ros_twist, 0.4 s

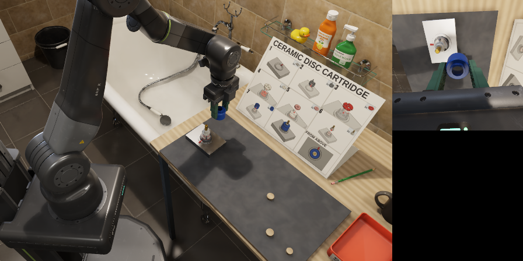R 457 300 151, 0 0 -100, 67 74 0, 40. Base. Camera 428 -449 903, -4 66 -75, 100 7 0

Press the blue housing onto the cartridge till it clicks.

twist: {linear: {x: -0.094, y: -0.042, z: -0.044}, angular: {x: 0.00, y: 0.00, z: 0.00}}
gripper: {position: 0.029}
cmd_vel: {linear: {x: 0.000, y: 0.000}, angular: {z: 0.000}}
